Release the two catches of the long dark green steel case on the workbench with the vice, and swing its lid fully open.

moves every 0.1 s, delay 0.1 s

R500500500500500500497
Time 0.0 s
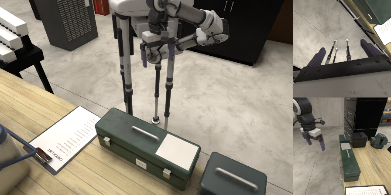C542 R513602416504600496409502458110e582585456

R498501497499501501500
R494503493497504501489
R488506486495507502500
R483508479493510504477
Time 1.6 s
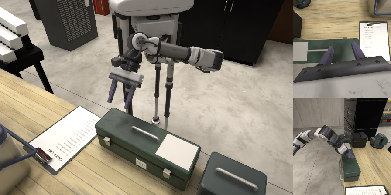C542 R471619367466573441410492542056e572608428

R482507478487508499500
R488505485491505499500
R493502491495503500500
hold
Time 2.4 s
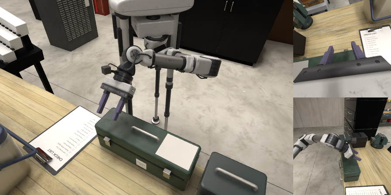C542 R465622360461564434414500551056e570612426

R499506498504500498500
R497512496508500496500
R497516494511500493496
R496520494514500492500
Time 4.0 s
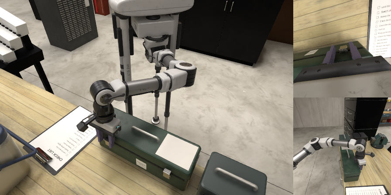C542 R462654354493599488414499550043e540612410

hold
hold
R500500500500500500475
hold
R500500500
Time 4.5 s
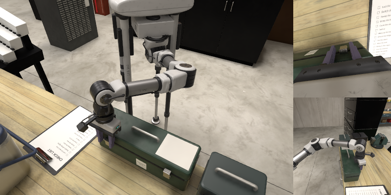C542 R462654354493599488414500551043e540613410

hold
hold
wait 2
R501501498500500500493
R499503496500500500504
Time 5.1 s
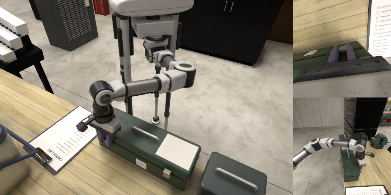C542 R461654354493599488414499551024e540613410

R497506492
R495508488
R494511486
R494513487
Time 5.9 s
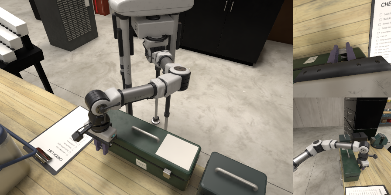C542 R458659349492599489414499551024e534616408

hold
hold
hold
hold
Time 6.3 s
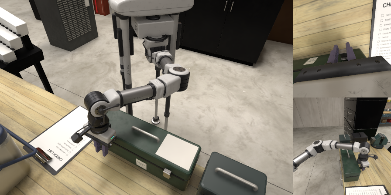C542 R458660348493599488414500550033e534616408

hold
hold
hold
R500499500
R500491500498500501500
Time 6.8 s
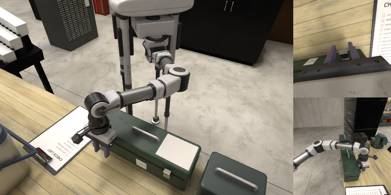C542 R458661348493599488414500551038e534616408

R500481500497500502503
R502469499495500503500
R504460498492500505505
R513460496490500506500
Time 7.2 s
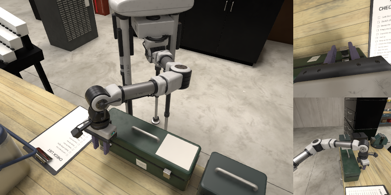C542 R458651347490598482414500550043e538611410

R523466492490501506500
R535475488489501506500
R543483485489500506504
R546488484489500507500
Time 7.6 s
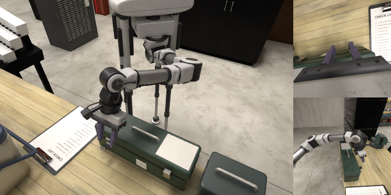C542 R468638344482593469414500551043e549608414

R547490484489500507500e540514519
R547492483490500506500e536517519
R547493482491500505500e531518518
R547495481491500505500e527517517
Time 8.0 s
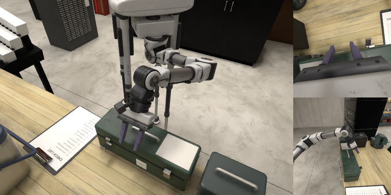C542 R490633336472584453414500551047e569616424

R547497481492499504503
R545499481494499503500
R541501481495500503500
R531502485
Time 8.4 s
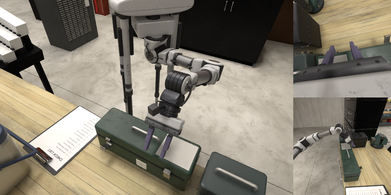C542 R510631327467576444414500551050e577622430

R521502490499500501500
R510501495
R504501498
hold
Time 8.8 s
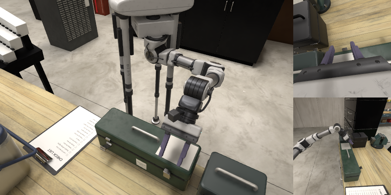C542 R518632324466575443414500551050e578623431

hold
R499502499502500498500
R499505498505500497497
R498509498509500495500
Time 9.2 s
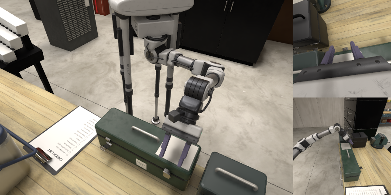C542 R518633323467576445414500551050e576622429

R498511497512500493500
R497512497514500492500
R497513497515500491500
R498515497515500491496
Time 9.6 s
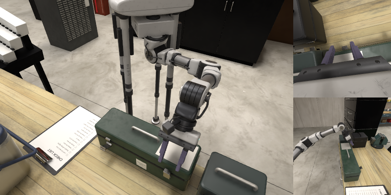C542 R517637322474587457414499551047e569617424

R498517498515500491500
R499523499514500492500
R500527500512500492500
R501526501509500494500
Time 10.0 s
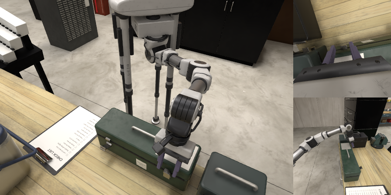C542 R517647321487597480414499551043e552614414

R500521501506500496500
R500511501503500498500
R500503500501500499500
hold
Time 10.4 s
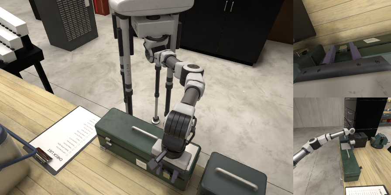C542 R517654321493599488414500551043e549616412

R500500500
R500500500500500500475
hold
hold
hold
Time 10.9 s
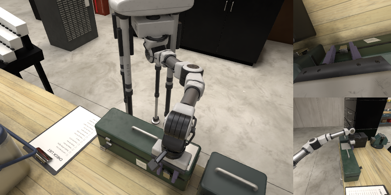C542 R517654321493599488414500551034e549616412

hold
hold
R501501499
R500503497500500500493
R499505494500500500504
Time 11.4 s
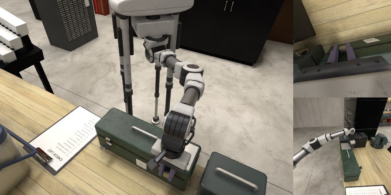C542 R516654322493599488414500551024e548616412

R496508490
R494510487
R494512487
R495513489
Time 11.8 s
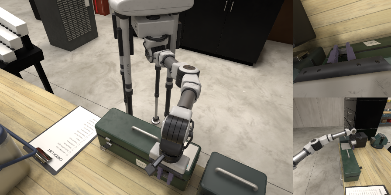C542 R514656318493599489414500551024e541617409

R497511493
R498509495
R500507497
R500505498500500500514
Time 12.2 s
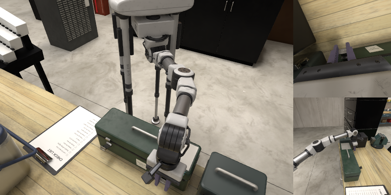C542 R513660315493599488414500551024e539618408

hold
hold
hold
hold
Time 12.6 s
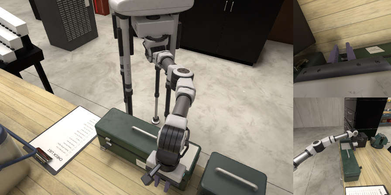C542 R513660315493599488414500551033e538618408

hold
hold
hold
hold
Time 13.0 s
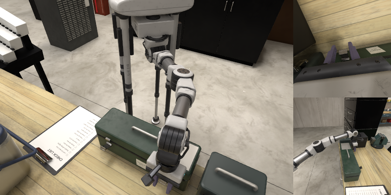C542 R513661315493599488414500551038e538618408

R500490500499503500500
R500478500498506501500
R500464501496509501500
R500456502495512500500
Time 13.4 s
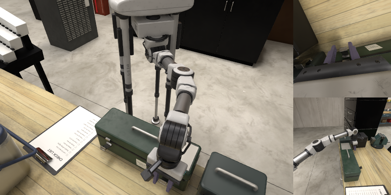C542 R513652315491599486419501558038e539614409

R499455507493515500500
R497460513492518500500
R497468520490522499500
R495474525489525499500
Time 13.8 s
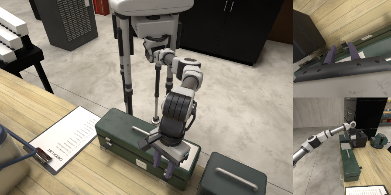C542 R512634321487596476437510577038e549607415

R495477530488526498500e543502523
R494478532486527497500
R493483533485527496500
R492490534485527495500
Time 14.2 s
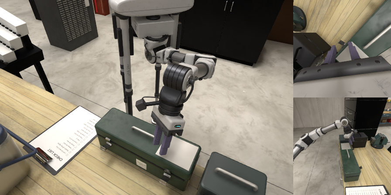C542 R509625334479591463473531591038e567608425

R492500534485527494500
R492508533484526493500
R491512533484525493500
R491513532485523493500
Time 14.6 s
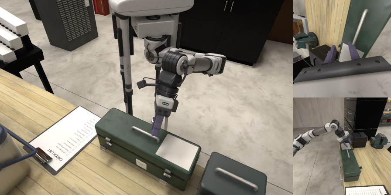C542 R506627349472583451512553584038e581615436

R493511527486519493500
R494509522489515494500
R495507516492511495500
R497505510495507497500
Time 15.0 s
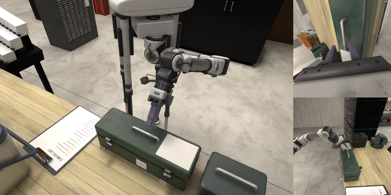C542 R503631359467576444536565567038e588622443

R499503505498503499500
R500501501
hold
hold
R499502498502500499496
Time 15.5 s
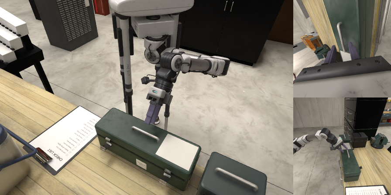C542 R503632361466575444538566565038e589623444

R497504496504500497491
R495507494506500496500
R493508493508500495489
R494510492508500495500
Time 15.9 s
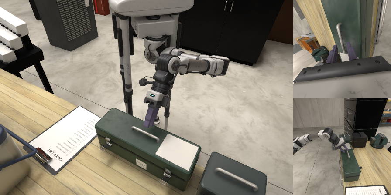C542 R501634358471582451542557570025e585619439

R494512492506500497497
R495512493503500498500
R496511494
R498507496e498507496
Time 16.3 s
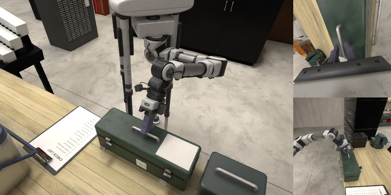C542 R499639355474586455544552573022e581618435

hold
hold
R500500500501500500478
hold
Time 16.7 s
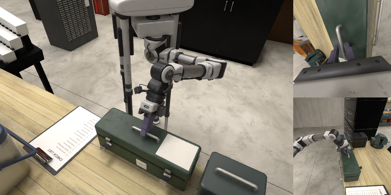C542 R499640355474586456544551574022e581620434

hold
hold
hold
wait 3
R500497501499500501500
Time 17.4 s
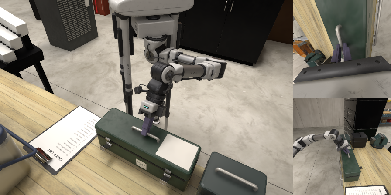C542 R499640355474586456544551574010e581620434

R502495503498500501500
R504491507496500502500
R506488511495500503500
R509487515495500503500
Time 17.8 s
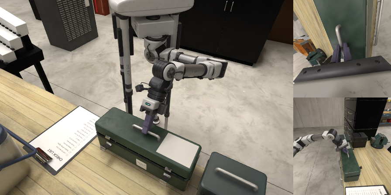C542 R500637357471583452542556571010e584621438

R510487518494500503500
R512490521493500504500
R514492523493500504500
R515497525493500504500
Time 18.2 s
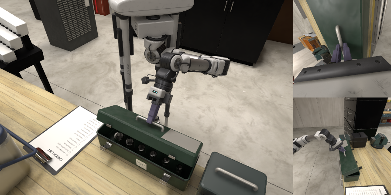C542 R505633366466575443538566565010e592625448

R515501524493500504500
R514506523494500504500
R514510522494500503500
R512513519494500503500
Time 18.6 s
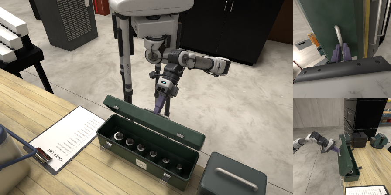C542 R511634376461566435533576557010e599636462

R511514516494500503500
R508514512495500502500
R507514510496500502500
R505513507497500501500
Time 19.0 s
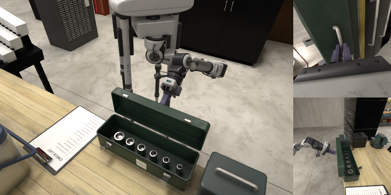C542 R514638382458559430529581551010e601645471

R504510504497500501500
R503508502498500501500
R502506501
hold
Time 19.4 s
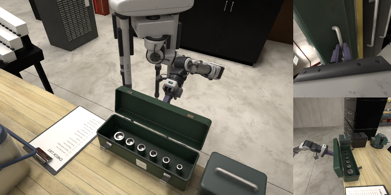C542 R516642384457554428527584547010e601654479

hold
hold
R501501498500500499510
R501501498499500499507
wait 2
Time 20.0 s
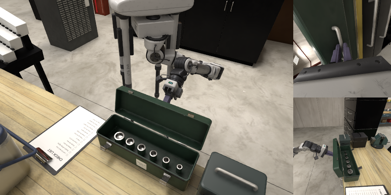C542 R516642384457554428527584547013e601654479

R500500499
hold
R501498502
R504494507
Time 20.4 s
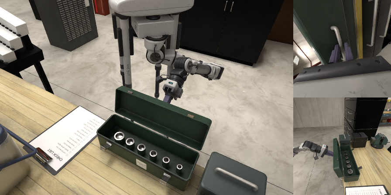C542 R516642384457554428528584547016e601654479

R508485513501500500514
R511475518
R511469519502500499540
R510465518503500498540
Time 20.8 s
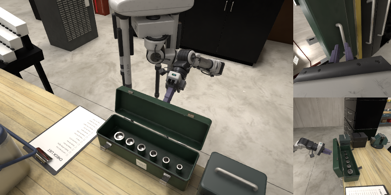C542 R520632392458556429528583548029e603647484

R508469514503500498540
R506477510502500499534
R503486506
hold
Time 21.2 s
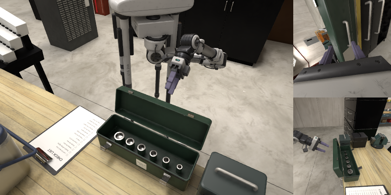C542 R523622396459559430530581551063e604639486

R500499500
hold
R500500500
hold
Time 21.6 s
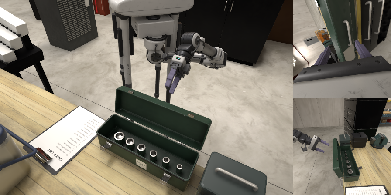C542 R523622396459559430530581551078e604638485

hold
hold
hold
hold
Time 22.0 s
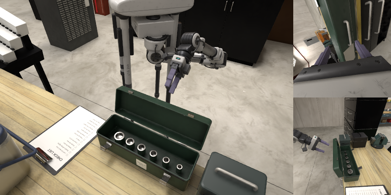C542 R523622396459559430530581551078e604638486

hold
hold
hold
hold
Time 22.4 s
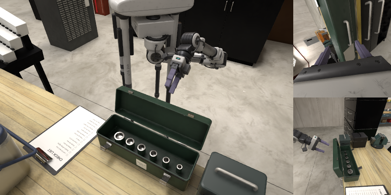C542 R523622396459559430530581551078e604638486

done
